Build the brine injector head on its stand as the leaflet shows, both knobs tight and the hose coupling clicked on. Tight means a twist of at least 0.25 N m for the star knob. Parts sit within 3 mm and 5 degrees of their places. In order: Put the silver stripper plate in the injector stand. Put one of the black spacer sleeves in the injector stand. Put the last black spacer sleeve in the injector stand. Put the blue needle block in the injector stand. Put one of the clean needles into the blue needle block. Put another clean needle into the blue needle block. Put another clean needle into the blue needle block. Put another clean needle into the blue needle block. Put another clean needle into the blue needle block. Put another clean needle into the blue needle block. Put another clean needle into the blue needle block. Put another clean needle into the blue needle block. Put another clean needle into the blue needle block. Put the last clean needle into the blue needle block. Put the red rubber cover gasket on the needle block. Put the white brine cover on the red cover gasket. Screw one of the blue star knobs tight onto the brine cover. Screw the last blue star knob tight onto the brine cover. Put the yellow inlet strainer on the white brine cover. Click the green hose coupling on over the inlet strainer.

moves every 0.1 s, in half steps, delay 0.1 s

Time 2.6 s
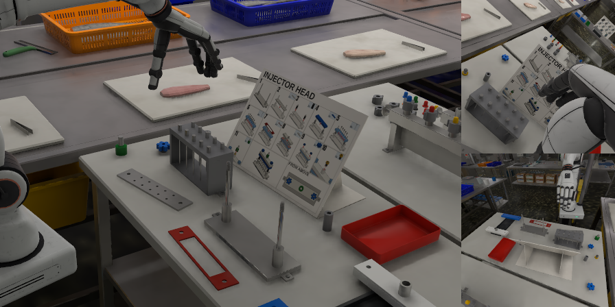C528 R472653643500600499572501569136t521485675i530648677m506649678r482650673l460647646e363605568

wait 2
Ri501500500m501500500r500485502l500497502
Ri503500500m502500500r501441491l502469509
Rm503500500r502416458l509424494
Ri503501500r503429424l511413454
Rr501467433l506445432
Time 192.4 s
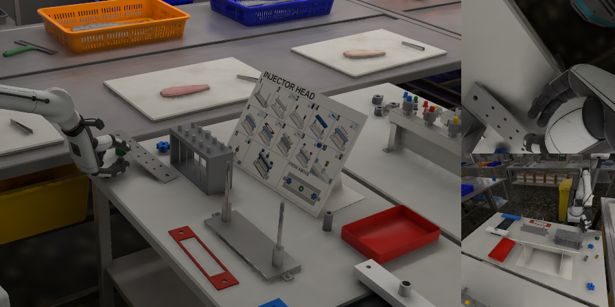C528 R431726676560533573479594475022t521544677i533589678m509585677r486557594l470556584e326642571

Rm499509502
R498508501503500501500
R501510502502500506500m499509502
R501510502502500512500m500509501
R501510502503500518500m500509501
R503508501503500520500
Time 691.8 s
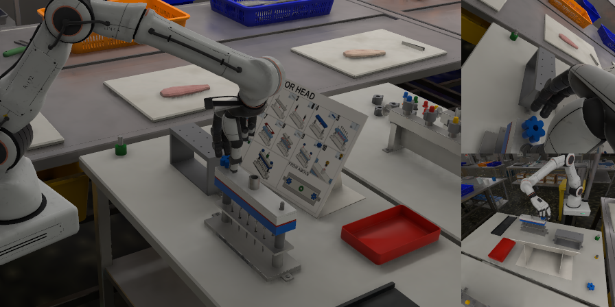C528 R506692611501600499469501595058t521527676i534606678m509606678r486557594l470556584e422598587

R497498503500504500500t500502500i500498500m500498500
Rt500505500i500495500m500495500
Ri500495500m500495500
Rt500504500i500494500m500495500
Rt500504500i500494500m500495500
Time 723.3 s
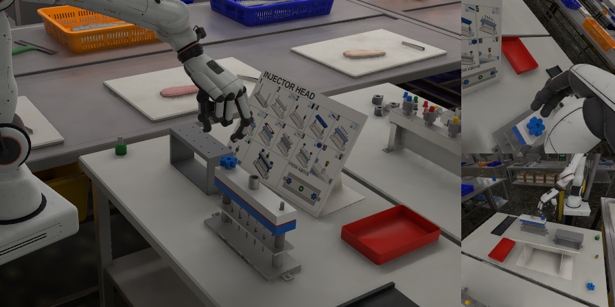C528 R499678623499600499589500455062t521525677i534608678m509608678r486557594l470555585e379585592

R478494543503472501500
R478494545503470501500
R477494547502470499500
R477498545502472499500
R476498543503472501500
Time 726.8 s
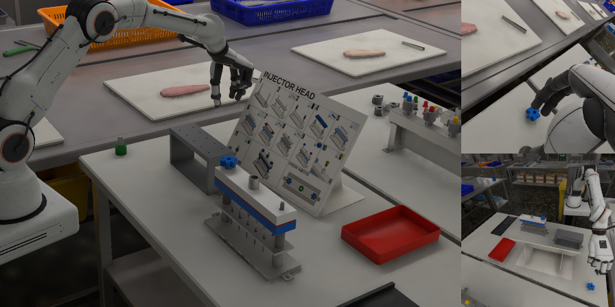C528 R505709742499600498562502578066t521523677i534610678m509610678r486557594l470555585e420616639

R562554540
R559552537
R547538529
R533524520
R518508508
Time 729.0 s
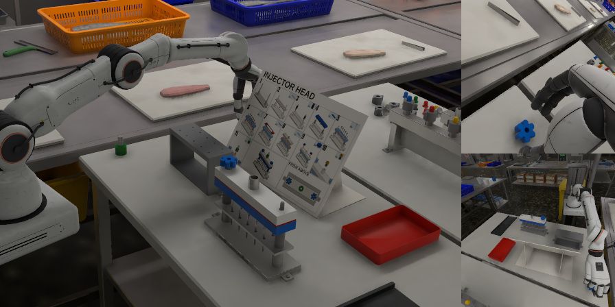C528 R522724754500600499562501578065t521523677i534610678m509610678r486557594l470555585e435651651

R506520504t500502500i500499500m500499500r500500499l501500500
R504520500502498499500t500499500i500499500m500499500r499500500
R502522499t500498500r500500501l500500501
R501522497r500500501
R499518498
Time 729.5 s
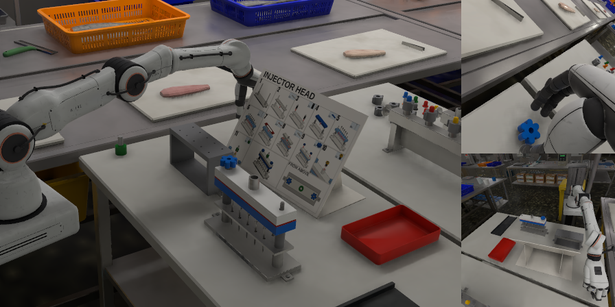C528 R524730755500600499561501579062t521525677i534608678m509608678r486557593l470555585e436659652

R499512496
R499504498
hold
hold
R497498497
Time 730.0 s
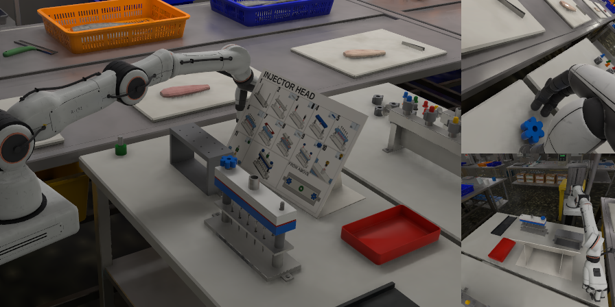C528 R524734755500600499561501579062t521525677i534608678m509608678r486557594l469555585e436661653

hold
hold
R497498497
R496500495t500503500i500497500m500497500
Rt500505500i500495500m500495500
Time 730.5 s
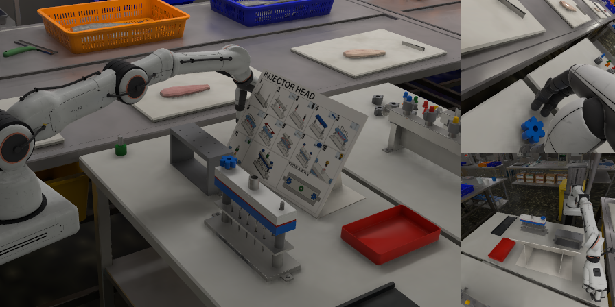C528 R524734755500600499561501579062t521525677i534608678m509608678r486557594l469555585e436660652

Rt500505500i500495500
Rt500505500i500495500m500495500
Rt500504500i500495500m500495500
Rt500504500i500495500m500495500
Rt500504500i500495500m500495500
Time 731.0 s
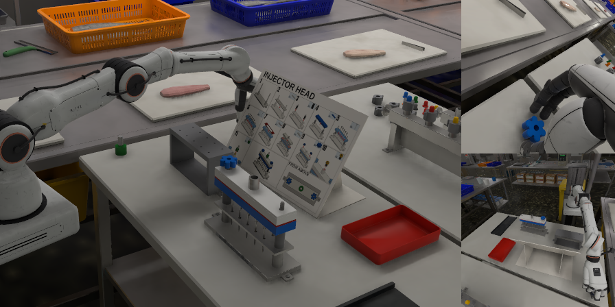C528 R524734755500600499561501579048t522532677i534601678m509601678r486557594l469555585e436659652

Rt500505500i500495500m500495500
Rt500505500i500495500m500495500
Rt500505500i500495500m500495500
Rt500501500i500495500m500495500
Rt500503499i500499500m500499500
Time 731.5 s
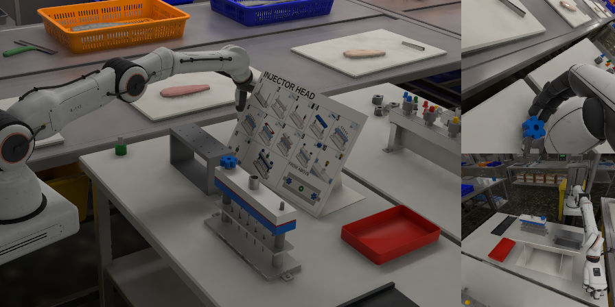C528 R524734755500600499561501579035t522537677i534593678m509594678r486557594l469555585e436659652

Rt500510498i499497499m500498499r500501497l501500497
Rt501516496i499495498m500496498r500500496l501501496
Rt501516496i499494498m500494497r500500496
Rt501516496i499492498m500492497r500500496l501501496
Rt501515497i499491498r500500496
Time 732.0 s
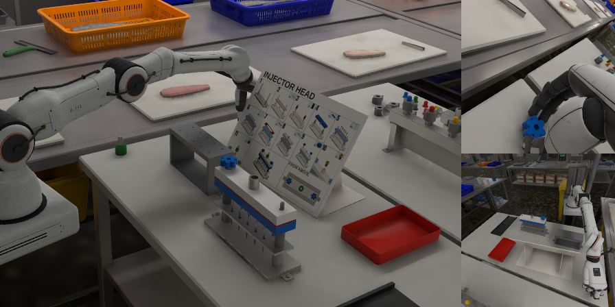C528 R524734755500600499561501579033t522540676i534593678m509594678r486557590l470556581e436659652

Rr500500496l501501497
Rr500501496l500501497
hold
R499494498r500501496l500501497
R499490498
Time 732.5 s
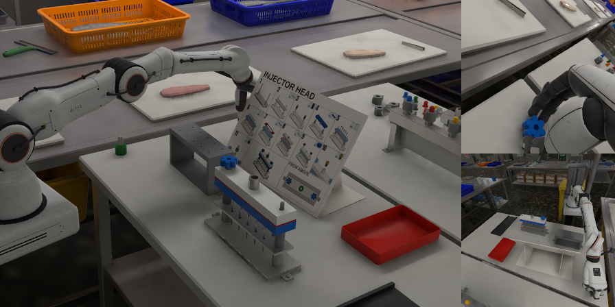C528 R524734755500600499561501579032t522539677i534592678m509593678r486558584l470558576e436659652

R497486497r499501497l500501497
R494482496
R496480495r499502498l500501498
R498478494
R498484494
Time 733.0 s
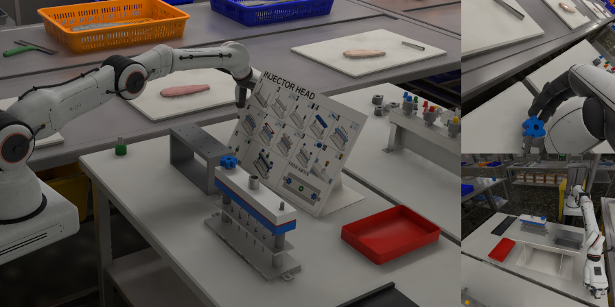C528 R524731755500600499561500579032t522539677i534592678m509593678r486559581l469559573e436657652

R498490494
R499494496
hold
hold
hold
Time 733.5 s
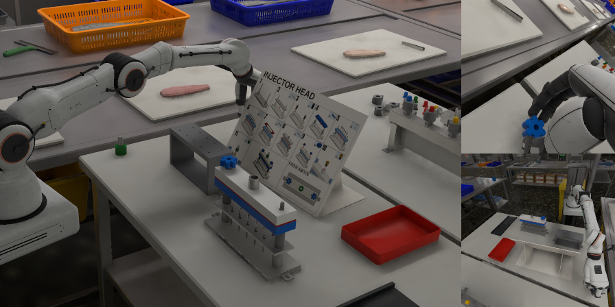C528 R524729755500600499561501579032t522539677i534592678m509593678r486560580l469560572e436656652

R497492497
R497480497e501488502
R499462498e501476502
R499450498e501466502
R499452496e501466502
R499460496e501468502
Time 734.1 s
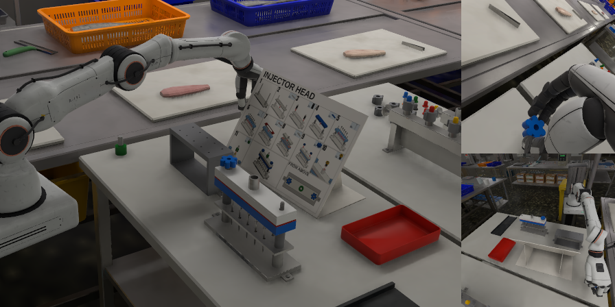C528 R523722755500600499561501579032t522539677i534592678m509593678r486560580l469560572e436650652

R499474496e501472502
hold
hold
hold
hold
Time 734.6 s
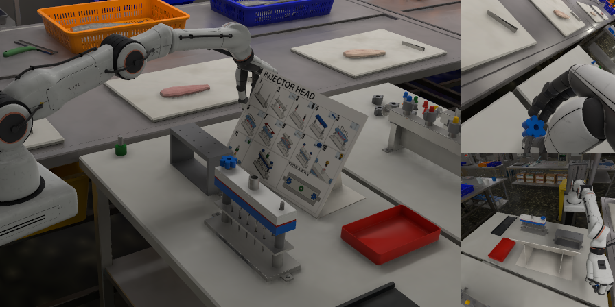C528 R523717755500600499561501579032t522539677i534592678m509593678r486560580l469560572e436644652

hold
R488488490
R476478481
R464464473
R455464466
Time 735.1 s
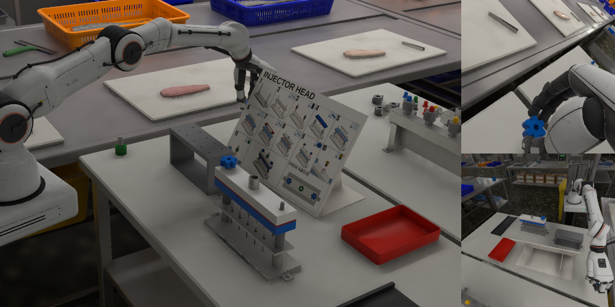C528 R521714753500600499561500579032t522539677i534592678m509593678r486560580l469560572e434635650

R448460460
R441458458
R437454458
R434452455
R435450452
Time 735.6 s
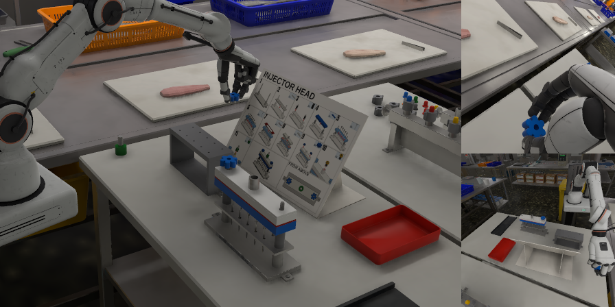C528 R507704743501600500561499579032t522539677i534592678m509593678r486560580l469560572e423608641

R437450453
R441450452
R449454449
R458458441497498503500
R470464432497494503500
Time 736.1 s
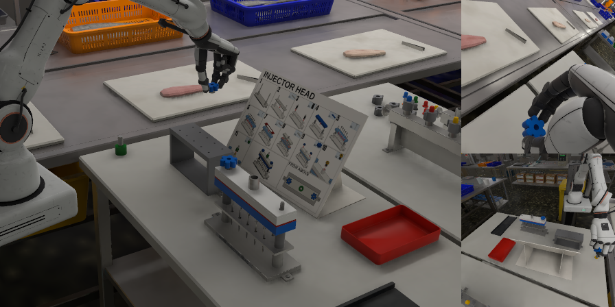C528 R491691730501600500561499579032t522539677i534592678m509593678r486560580l469560572e410589628

R482470425497492503500
R492474417497492503500
R499476413497490503500
R499478408498490501500
R499480406498490501500
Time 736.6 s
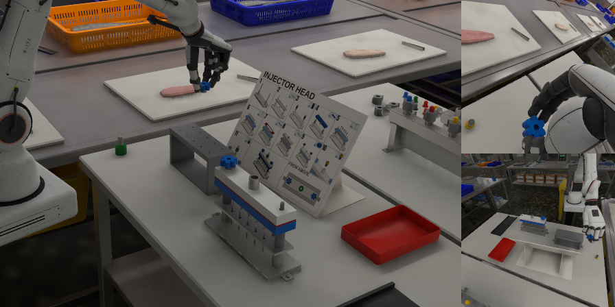C528 R486683709501600500556500583032t522539677i534592678m509593678r486560580l469560572e401580614

R495480408499490503500
R496480412497490503500
R498480411497490503500
R501478408499490503500
R501478408499490503500
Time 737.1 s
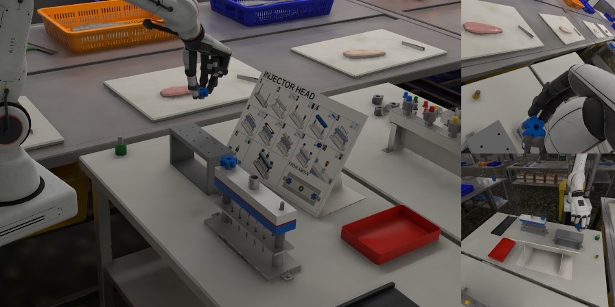C528 R485678685501600500548500588032t522539677i534592678m509593678r486560580l469560572e393575601

R501478408497490503500
R500480410496492501500
R503482413498492501500
R507484416499490503500
R517486414497490503500
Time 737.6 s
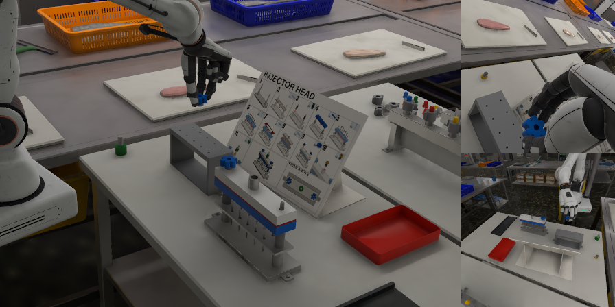C528 R485673660502600500541499591032t522539677i534592678m509593678r486560580l469560572e385573593

R526490417497488503500
R536494420497488503500
R542500420496488501500
R547502420498486501500
R547504420498486501500
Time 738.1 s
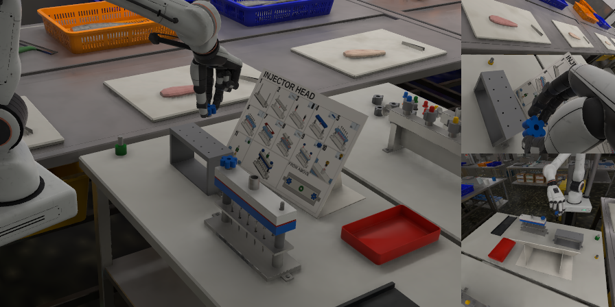C528 R492671638501600500531500595032t522539677i534592678m509593678r486560580l469560572e390574592

R549504420498488501500
R547502420498488501500
R548500418498488501500
R549502420498488501500
R547504420498488501500
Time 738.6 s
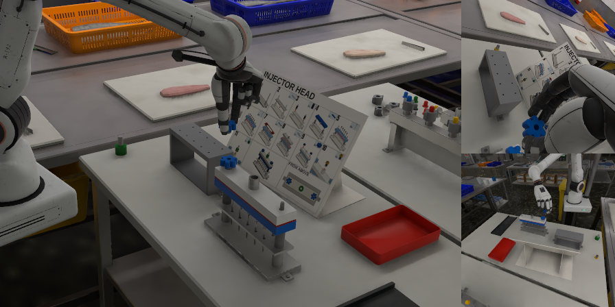C528 R505672617501600500519500598032t522539677i534592678m509593678r486560580l469560572e405578588

R547504420498488501500
R546504418498488501500
R547504420498488501500
R547504420498490501500
R546502423498490501500
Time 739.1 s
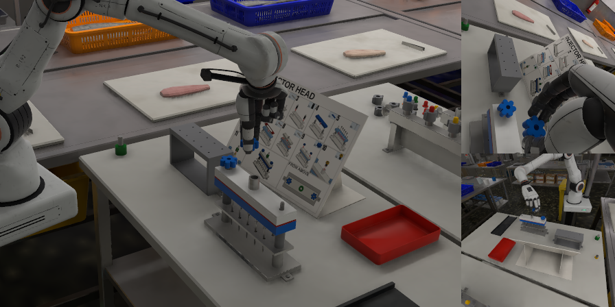C528 R518673595501600500508500600032t522539677i534592678m509593678r486560580l469560572e422587580

R544502424498488501500
R544502424497488499500
R541510427498488501500
R536524433496486501500
R533536445496488501500
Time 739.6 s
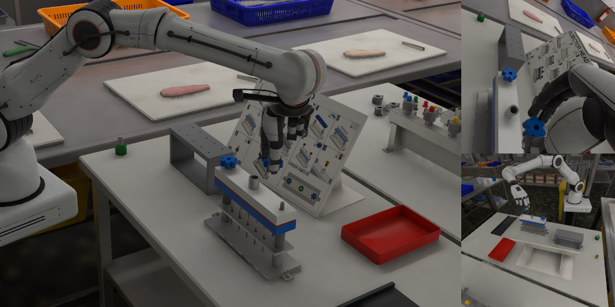C528 R531675574500600500496500600032t522539677i534592678m509593678r486560580l469560572e439603570

R521534466496492501500
R511524483496494501500
R502508495
Rt500510498i499494499m500496499r500501499
hold
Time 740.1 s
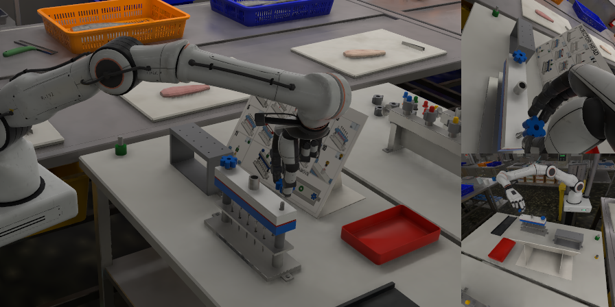C528 R537682564499600498489502599032t522539677i534592678m509593678r486560580l469560572e448617566

hold
R498498501i499494498
hold
R496500501
R496504501
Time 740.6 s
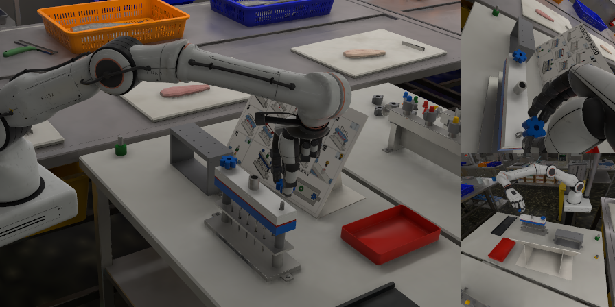C528 R537682564499600498489502599032t522539677i534592678m509593678r486561579l469560572e448617566

R494510502
R494514502
R496514500501500497500
R496514500t501511497
R496510500
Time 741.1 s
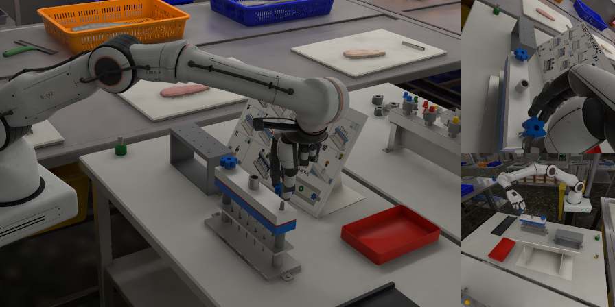C528 R536685565500600498489502599032t522539677i534592678m509593678r486561579l469560572e448616566

R496506500
R496502500
hold
hold
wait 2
R495498504
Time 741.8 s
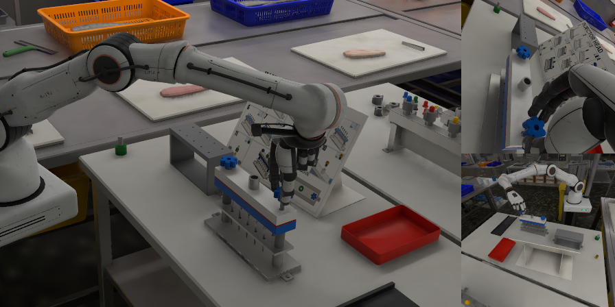C528 R536687564500600498489502599032t522539677i534592678m509593678r486561579l469560572e447616566

hold
hold
hold
R497500499504500499500
R497500497
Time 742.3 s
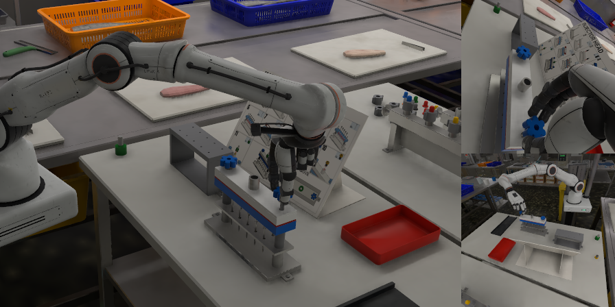C528 R536687565500600499489501599032t522539677i534592678m509593678r486561579l469560572e447615566

R497500497
R497498499502500499500
hold
hold
R496498501
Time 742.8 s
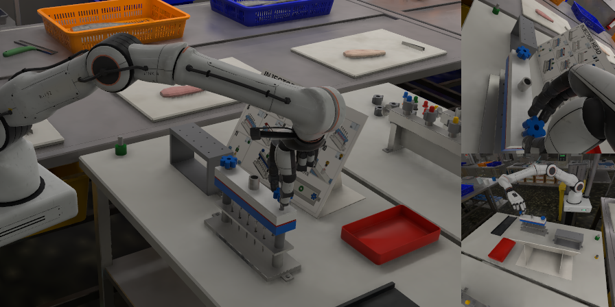C528 R536688564501600501489499599032t522539677i534592678m509593678r486561579l469560572e447616565

R497500503
R497502503
R496502501
R496502500
R497504499t501510498m500495498
R497506499t501512497i499493498m500494498
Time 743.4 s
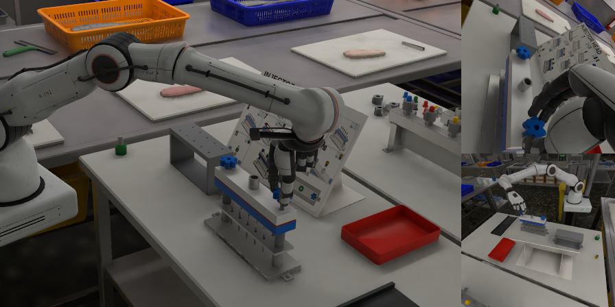C528 R536688565501600501489499599032t522539676i534592678m509593678r486561579l469560572e447615565

Rt501513497i499492498
Rt501515497m499493498
hold
hold
R497506499500504500500m500493498
R497506499500508500500
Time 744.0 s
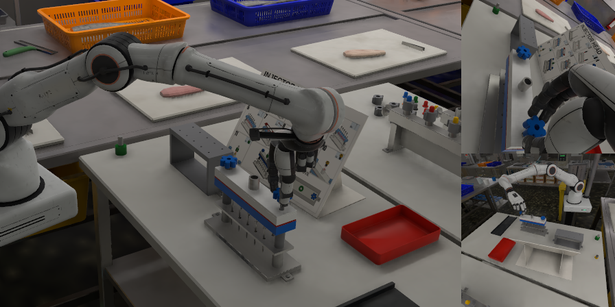C528 R536688565501600501489499599031t522540677i534592678m508593678r486561579l469560572e447615565

R497506499500516500500
R497506499500522500500
R497506499500524500500
R497506499500524500500
R497506499500524500500
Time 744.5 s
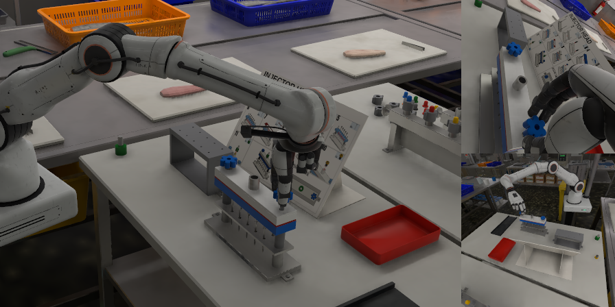C528 R536689565500600501504499600031t522540677i534592678m508593678r486561579l469560572e443610565

R497502499500522500500
R497494499499522498500
R497496499501524497500
R496496501501524497500
R496496501499522498500
